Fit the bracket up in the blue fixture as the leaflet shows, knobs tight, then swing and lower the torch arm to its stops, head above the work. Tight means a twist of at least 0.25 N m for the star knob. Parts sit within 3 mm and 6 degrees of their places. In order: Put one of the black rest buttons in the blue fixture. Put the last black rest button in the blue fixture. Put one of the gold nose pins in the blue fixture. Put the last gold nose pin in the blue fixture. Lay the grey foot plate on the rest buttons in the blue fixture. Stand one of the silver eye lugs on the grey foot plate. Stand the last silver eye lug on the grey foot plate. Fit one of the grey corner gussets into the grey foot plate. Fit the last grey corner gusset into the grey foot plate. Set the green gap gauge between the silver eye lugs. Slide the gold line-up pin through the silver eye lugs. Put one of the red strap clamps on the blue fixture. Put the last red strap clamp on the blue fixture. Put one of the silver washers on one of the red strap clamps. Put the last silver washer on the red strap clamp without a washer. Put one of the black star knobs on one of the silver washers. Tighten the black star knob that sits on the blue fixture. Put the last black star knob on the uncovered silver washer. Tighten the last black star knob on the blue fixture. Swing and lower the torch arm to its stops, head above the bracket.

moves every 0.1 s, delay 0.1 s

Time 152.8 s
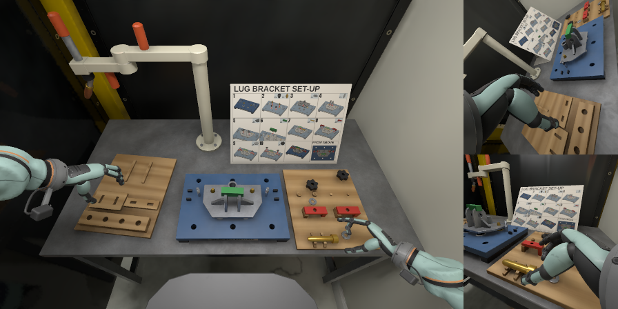C552 R582655299427567514499479598059t513497605i518583606m505554598e619595209 L422621315500600500436500423059t513497604i520425605m505425605e370533252 E500550

Rm500518500
Ri501501500m499510499
R500500500t500503501i501495501m499501500
R498502500t500506502i500496501m500497500
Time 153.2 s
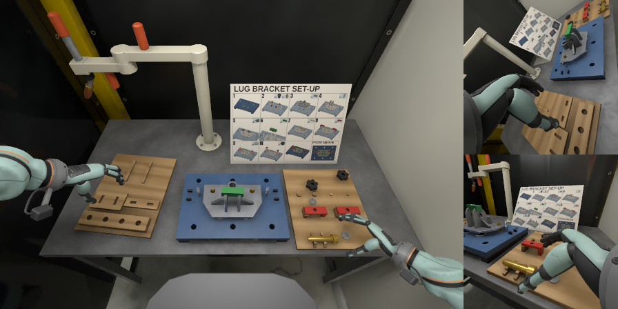C552 R582655299427567514499479598081t513490603i519589604m506587605e619595209 L422620315500600500436500423059t513497604i520425605m505425605e370533252 E500550

R497504500t500512503i500494502m500493501
R497504500t500505500i500497500m500498500
R497504500t500507500i500492500m500494500
R497505501500501500500t500507499i500491500m500490500
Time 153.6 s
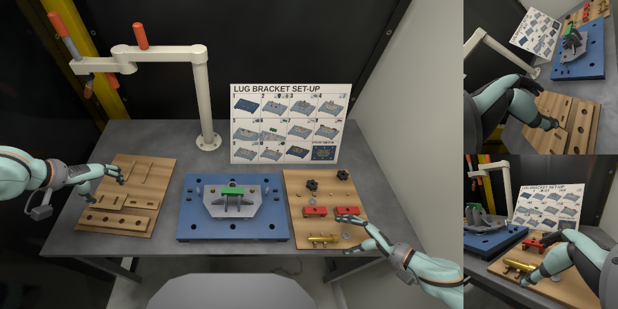C552 R581657300427567514499479598073t513498606i520584606m505583606e619596210 L422620315500600500436500423059t513497604i520425605m505425605e370533252 E500550

R497506501t500509500i500494499m500489500
R497508500t500509500i500494499m500488500
R497511500t500508499i500492499m500495499
R499513500t500502500i500492500m500495500
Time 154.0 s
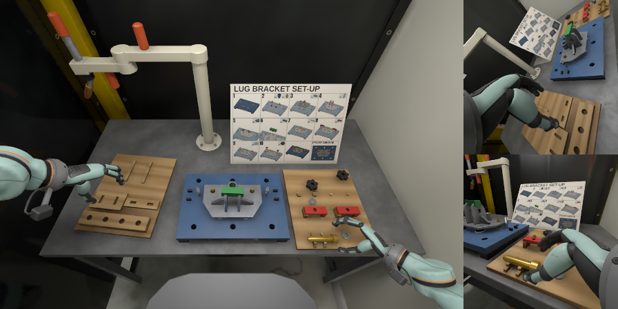C552 R579661300427566515500479598054t513507605i520574606m505572606e617599211 L422620315500600500436500423059t513497604i520425605m505425605e370533252 E500550

R500511500t500502500i500496500m500497500
R501506499t500502500
Rt500499500i500499500m500499500
R500499500t500501500i500498500m500498500
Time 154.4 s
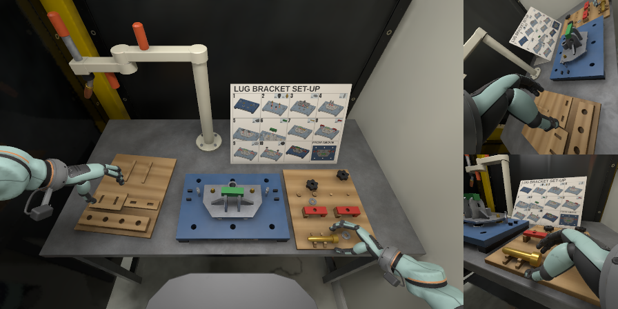C552 R579666300427566514500479598044t513511605i520567606m505567605e614602212 L422621315500600500436500423059t513497604i520425605m505425605e370533252 E500550

Rt500509499i500494499m500494499
Rt500503500i500497500m500497500
Rt500505500i500495500m500495500
Rt500504500i500496500m500496500
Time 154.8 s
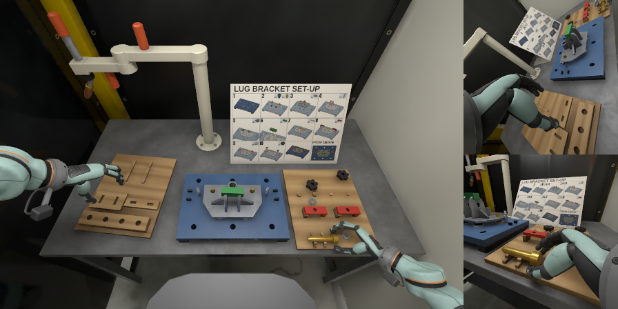C552 R579666300427567514500479598035t513516604i520563605m505563605e614602212 L422621315500600500436500423059t513497604i520425605m505425605e370533252 E500550

Ri500495500m500495500
Rt500504500i500495500m500495500
Rt500504500i500495500m500495500
Rt500504500i500495500m500495500
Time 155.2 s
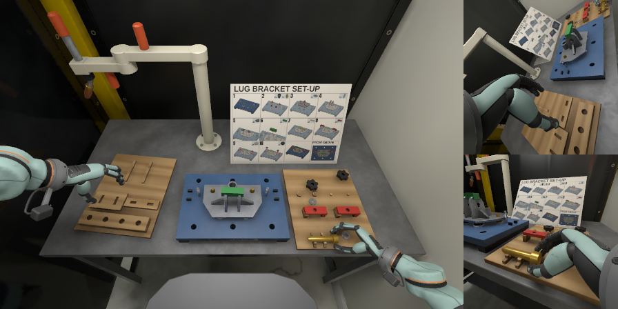C552 R579666300427567514500479598026t513519605i520558605m505557605e614602212 L422621315500600500436500423059t513497604i520425605m505425605e370533252 E500550

Rt500505500i500495500m500495500
Rt500507499i500497499m500497499
Rt501516495i499493498m500494497
Rt502525491i499489496m499490495
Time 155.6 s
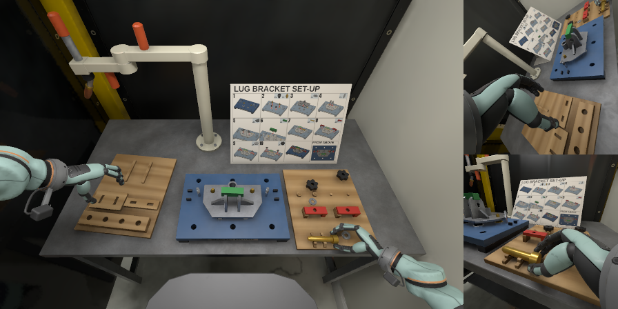C552 R579666300427567514500479598022t513521605i520555606m505555606e614602212 L422621315500600500436500423059t513497604i520425605m505425605e370533252 E500550

Rt502525490i498488496m499489495
Rt502525491i498486496m499487495
hold
hold
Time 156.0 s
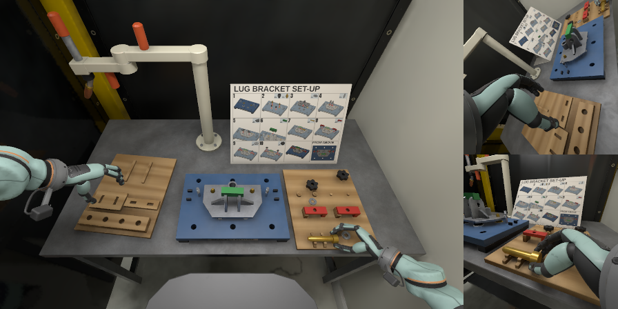C552 R579666300427567514500479598019t513523604i520555605m505555605e614602212 L422621315500600500436500423059t513497604i520425605m505425605e370533252 E500550

R500497499
R500495499
R500493500
R500489500
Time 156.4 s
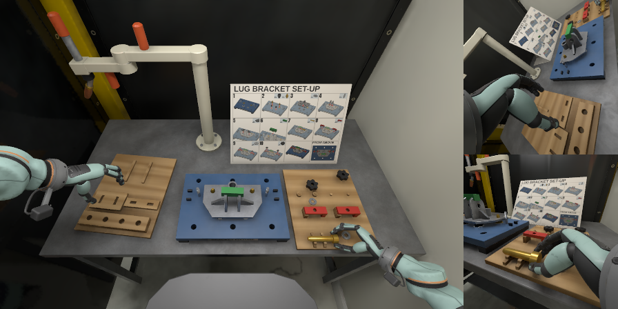C552 R579665300427567515500479598019t513523604i520555606m505554605e615601212 L422621315500600500436500423059t513497604i520425605m505425605e370533252 E500550

R500486499t502518495i499490497m500491497
R500488499
R501491500500500500500t503518494m500491496
R501493500t503521493i499488496m500490496
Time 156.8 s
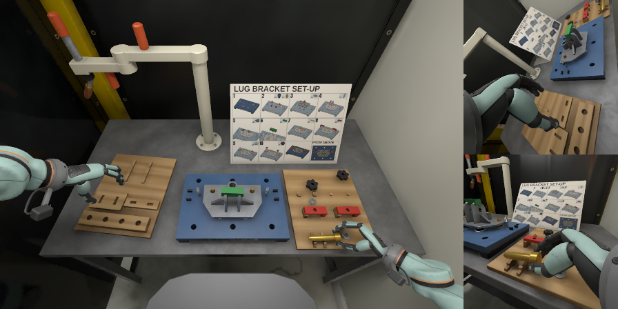C552 R579660300427567514500479598020t512523605i520555606m505554605e617598211 L422620315500600500436500423059t513497604i520425605m505425605e370533252 E500550

Rt504524491i498487495m500489495
Rt504525491i498486495m500488495
R500498499t504525490
hold
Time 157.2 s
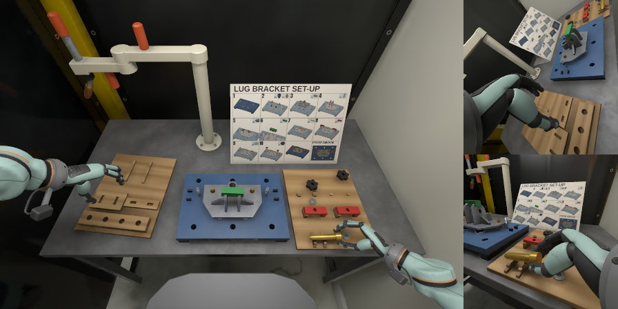C552 R579659300427567514500479598019t512523604i520554605m505554605e618597210 L422621315500600500436500423059t513497604i520425605m505425605e370533252 E500550

R500498500
R499495500
R498486500500500501500
R494477503
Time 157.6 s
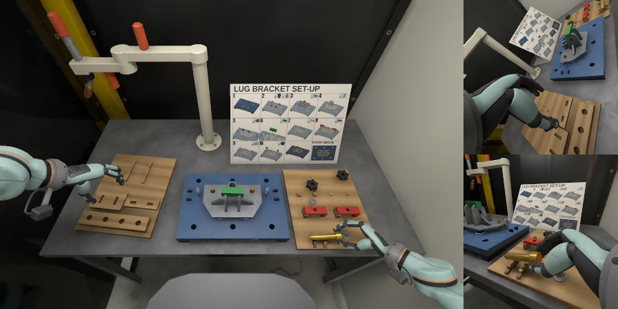C552 R579658300427567514500479598019t512523604i520554605m505554605e618597210 L422620315500600500436500423059t513497604i520425605m505425605e370533252 E500550

R485470509500499503500
R474469515500499505500
R465478521500499507500
R459487525500498508500
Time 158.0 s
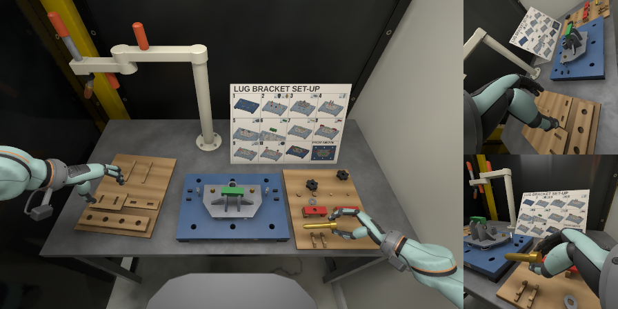C552 R570646305424563514500479598019t512523604i520554605m505554605e623591214 L422620315500600500436500423059t513497604i520425605m505425605e369533252 E500550

R457494526500498508500e492520531
R457497526500499508500
R457498526500499508500
R458499524500498508500
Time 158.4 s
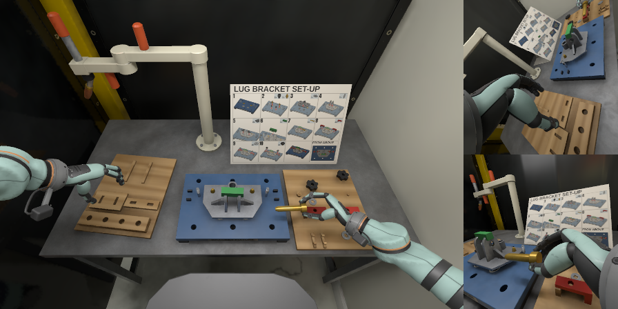C552 R551644316416553511501480598019t512523604i520554605m505554605e621599227 L422621315500600499436500423059t513497604i520425605m505425605e370533252 E500550

R463499521500499507500
R470500516501499505500t505525491
R477501507
R483501501
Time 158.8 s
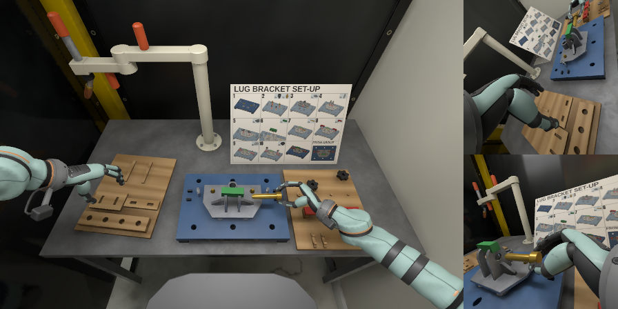C552 R535645325411545510500479598019t512523604i520554605m505553605e613607239 L422621315500600499436500423059t513497604i520425605m505425605e370533252 E500550

R490501499
R495500498
R499499499
hold
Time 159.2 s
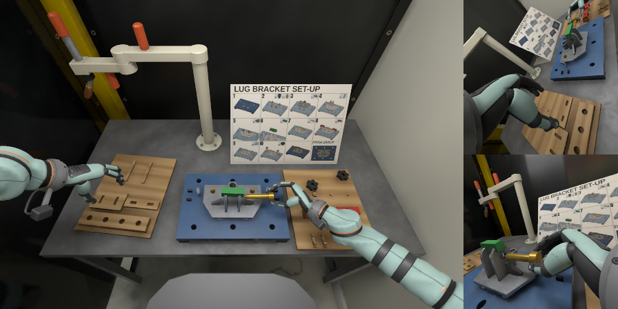C552 R531646325411545510500479598019t513523604i520554605m505553605e611609242 L422621315500600499436500423059t513497604i520425605m505425605e370533252 E500550

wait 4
R501498498
hold
hold
R498499499500500502500
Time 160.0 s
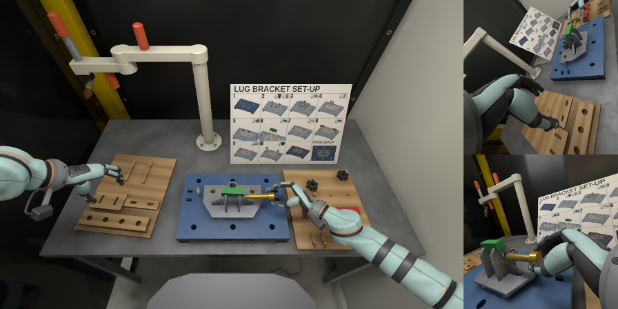C552 R531646325411545510500479598019t513523604i520554605m505553605e611609242 L422621315500600499436500423059t513497604i520425605m505425605e370533252 E500550

R496499499500499503500
R495499498500499502500
R494499498
R493498499
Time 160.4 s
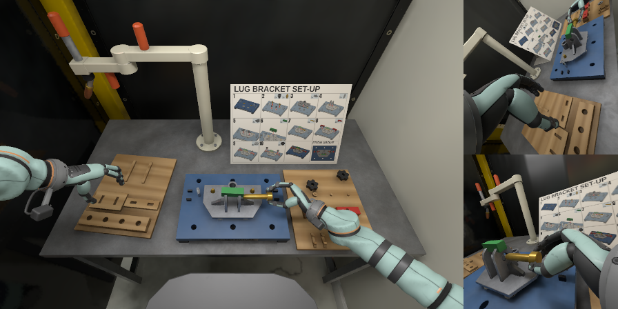C552 R530646324410543509500479598019t513523604i520554605m505553605e609611241 L422621315500600499436500423059t513497604i520425605m505425605e370533252 E500550

R493498499
R495498499
R497498499
hold
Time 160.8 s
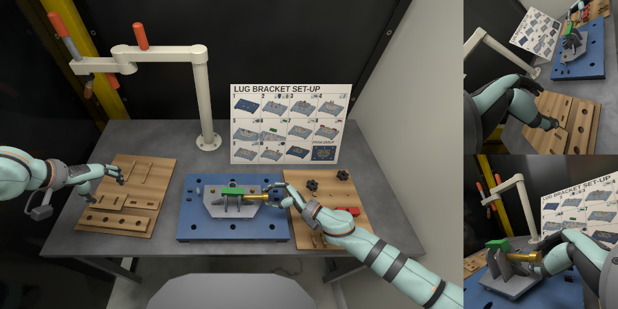C552 R527646324410543509500479598019t513523604i520554605m505553605e608611242 L422621315501600499436500423059t513497604i520425605m505425605e370533252 E500550

Ri497485494m500490495
hold
hold
R493498499
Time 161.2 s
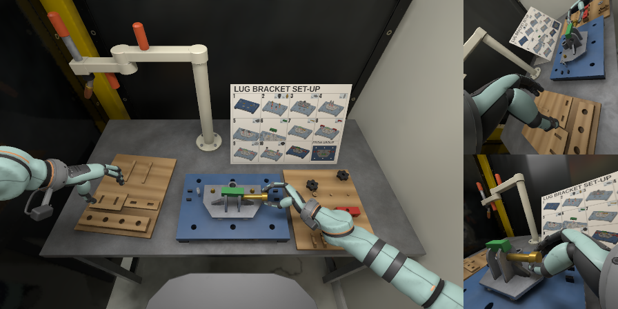C552 R526646324410543509500479598019t513523604i519554605m505553605e608611243 L422621315500600499436500423059t513497604i520425605m505425605e370533252 E500550

R486499499500499501500
R484499500
R484498499
R485498499
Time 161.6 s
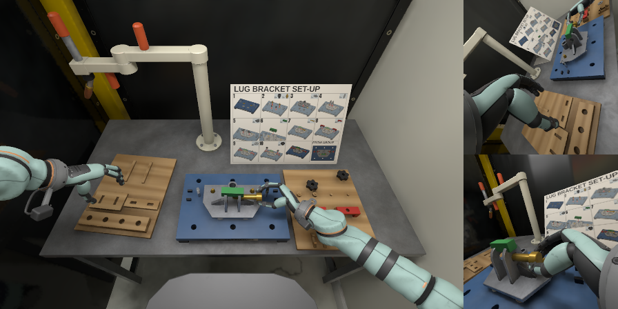C552 R521646325410542508499480598019t513522604i519554605m505553604e606612245 L422621315500600499436500423059t513497604i520425605m505425605e370533252 E500550

R486498499
R486498499
R486498499
R490498499
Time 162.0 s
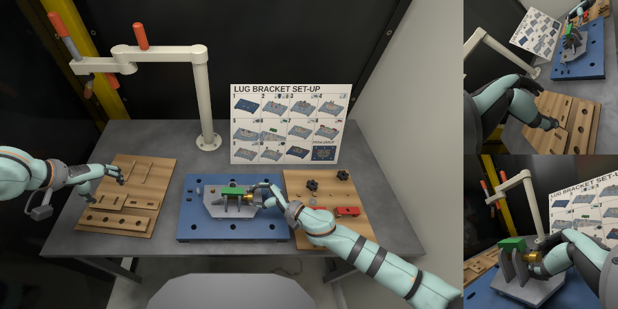C552 R515646324410542508499480598019t513522604i519554605m505553604e604613248 L422621315500600499436500423059t513497604i520425605m505425605e370533252 E500550

R495498499
R498498498
hold
hold
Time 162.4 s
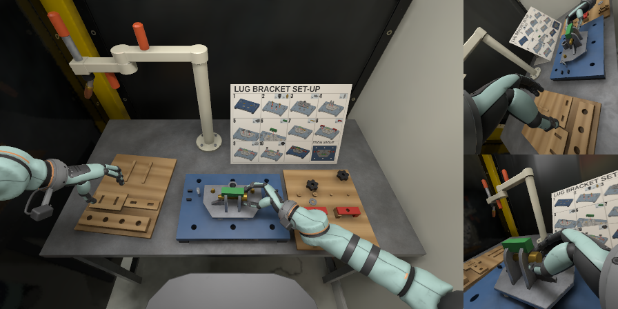C552 R511646324410542508499480598019t514522604i519554605m505553604e602614250 L422621315501600499436500423059t513497604i520425605m505425605e370533252 E500550

hold
Rt501513496i499493498m500495498
Rt499500500i500499500m500499500
Rt500499500i500501500m500501500
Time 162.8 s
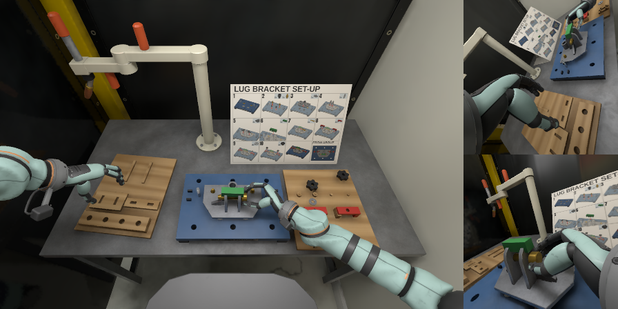C552 R511646324410542508499480598019t513522604i519555605m505553605e602614250 L422621315501600499436500423059t513497604i520425605m505425605e370533252 E500550

Rt500499500i500502500m500502500
Rt500499500i500502500m500502500
Rt501498500i500503500m500503500
Rt500494500i500507500m500508500
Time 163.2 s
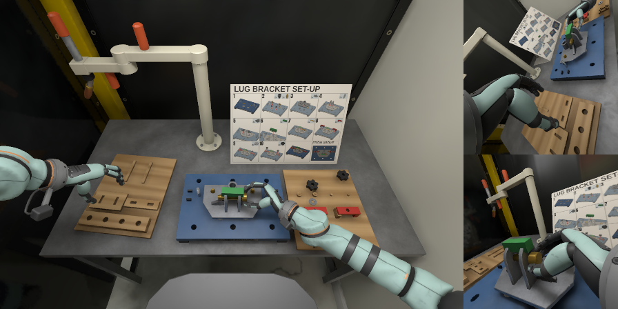C552 R511646324410542508499480598024t513520605i519557605m505556605e602614250 L422621315501600499436500423059t513497604i520425605m505425605e370533252 E500550

Rt500496500i500508500m500508500
Ri501508500m500505500
hold
R503499500
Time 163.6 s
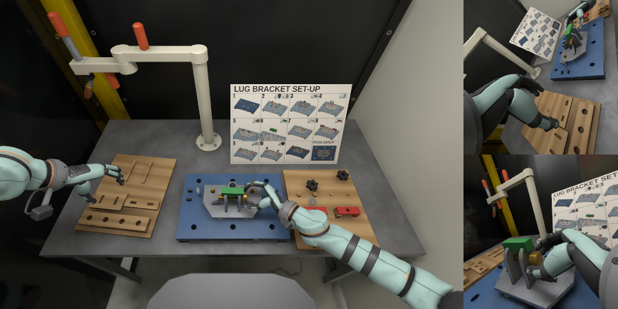C552 R511646324410542508499480598036t513516605i520565605m505563605e602614250 L422621315501600499436500423059t513497604i520425605m505425605e370533252 E500550

R509499500i500498500
R512498501i500497500
R511497503
R508496507t500501500i500498500
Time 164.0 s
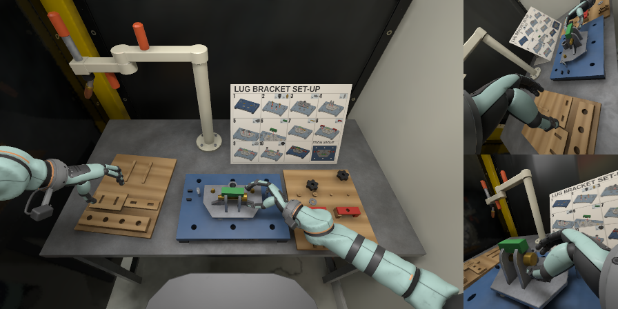C552 R515646325410542508499480598036t513515605i520564605m505563605e604613249 L422621315501600499436500423059t513497604i520425605m505425605e370533252 E500550

R503495511
R499496510
R496497506
R495497502
